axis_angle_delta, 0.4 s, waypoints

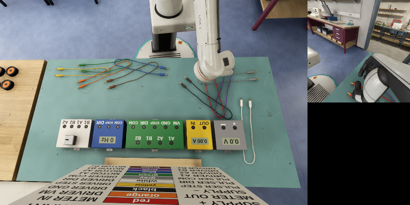R 457 179 48, -42 -9 -90, -22 98 0, 7, tips 25 46 153, 25 87 155, 9 61 104, -14 57 92, -30 56 84. Base. Camera 896 -118 774, -32 -2 -95, 7 100 -5

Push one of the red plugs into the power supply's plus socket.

position: 0.1 -0.1 -3.1; rotation: -0.15 -0.83 0.54 0.9; gripper: 1.0; thumb: -0.1 -0.2 0.1; index: -0.1 0.2 0.1; middle: 0.0 0.1 0.2; ring: 0.0 0.0 0.1; little: 0.0 0.0 0.1
